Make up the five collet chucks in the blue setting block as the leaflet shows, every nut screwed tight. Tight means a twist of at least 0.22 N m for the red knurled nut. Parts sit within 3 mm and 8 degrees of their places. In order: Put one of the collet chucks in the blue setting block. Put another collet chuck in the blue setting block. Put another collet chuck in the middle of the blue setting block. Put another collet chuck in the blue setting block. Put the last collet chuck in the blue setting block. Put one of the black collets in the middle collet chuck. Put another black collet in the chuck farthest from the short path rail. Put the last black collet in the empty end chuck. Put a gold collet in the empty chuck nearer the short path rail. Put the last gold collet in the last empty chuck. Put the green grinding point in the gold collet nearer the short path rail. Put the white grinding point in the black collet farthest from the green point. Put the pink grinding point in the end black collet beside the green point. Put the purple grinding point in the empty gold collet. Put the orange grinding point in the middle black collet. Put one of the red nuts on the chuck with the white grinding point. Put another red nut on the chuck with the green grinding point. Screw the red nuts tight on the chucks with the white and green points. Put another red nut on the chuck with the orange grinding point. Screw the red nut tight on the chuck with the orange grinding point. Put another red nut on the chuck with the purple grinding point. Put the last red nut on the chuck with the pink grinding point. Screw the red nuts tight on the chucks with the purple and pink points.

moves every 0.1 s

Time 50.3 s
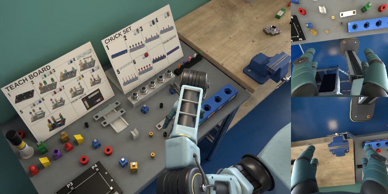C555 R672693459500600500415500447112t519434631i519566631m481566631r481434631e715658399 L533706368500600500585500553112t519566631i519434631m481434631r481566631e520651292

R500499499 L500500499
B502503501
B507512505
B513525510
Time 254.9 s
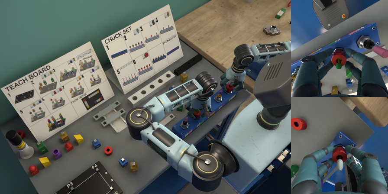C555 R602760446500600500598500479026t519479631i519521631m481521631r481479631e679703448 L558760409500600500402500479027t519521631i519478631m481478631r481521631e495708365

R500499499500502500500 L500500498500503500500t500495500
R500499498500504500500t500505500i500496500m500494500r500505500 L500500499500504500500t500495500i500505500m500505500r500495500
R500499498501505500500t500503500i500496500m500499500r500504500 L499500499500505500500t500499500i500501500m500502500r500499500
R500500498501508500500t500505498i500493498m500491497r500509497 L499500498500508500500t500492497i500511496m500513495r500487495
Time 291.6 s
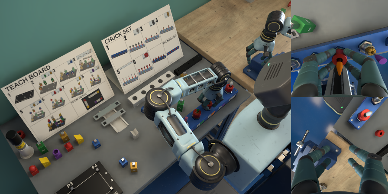C555 R630734466500600500402500520044t518470631i519530631m481530631r481470631e696690428 L573760422500600500586500551017t519517629i519484630m481482630r481519630e510697378

L500499498500435500500i500501499
L500499498500435499500t500499500
L500500498500435499500
L500500498500435500500
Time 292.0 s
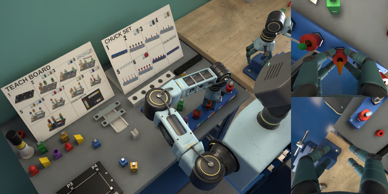C555 R630734466500600500402500520044t518470631i519530631m481530631r481470631e696690428 L573760421500600501522499597017t519517629i519484629m481482630r481519630e510697378

L500500499500435500500
L500499499500435500500
L500499499500435500500
L500499498500435499500i500500501
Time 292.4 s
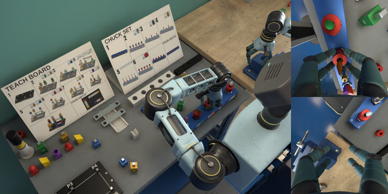C555 R630734466500600500402500520044t518470631i519530631m481530631r481470631e696690428 L573760421500600501445499584016t519517629i519484629m481482630r481519630e510697378

L500500498500435499500t500499499
L500500499500436499500
L500500499499436500500t500499499
L500499499499439500500
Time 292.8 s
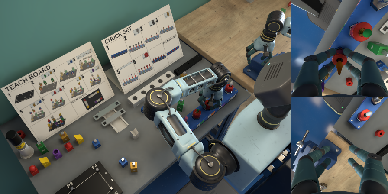C555 R630734466500600500402500520044t518470631i519530631m481530631r481470631e696690428 L573760421500600500402500519016t519516628i519484630m481482630r481519630e510697378

L500499498500457500500t500499500
hold
Lt500500501
hold
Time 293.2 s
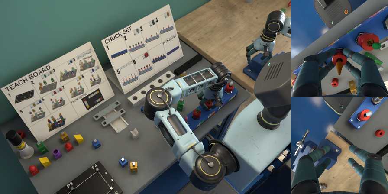C555 R630734466500600500402500520044t518470631i519530631m481530631r481470631e696690428 L573760421500600501400500492016t519516629i519484630m481482630r481519630e510697378

hold
L500500499500501500500t499499502i500502501m500497501r500497501
L500500499500503500500
L500499499500504500500
L500499499500506500500t500496498i500507497m500509498r500492497
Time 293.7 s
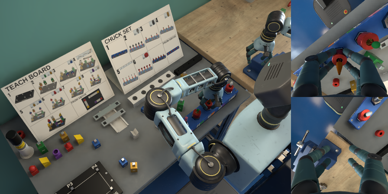C555 R630734466500600500402500520044t518470631i519530631m481530631r481470631e696690428 L573760421500600500400500495014t518515631i519485631m481480631r481518631e510697378

L500500499500509500500t500485493i500524488m500526489r500475488
L500500498500516500500t500479488i500533480m500535481r500467480
L500499498501530500500t500486493i500523487m500525487r500475486
L500499498501544500500t499490495i500519489m500522489r500476488
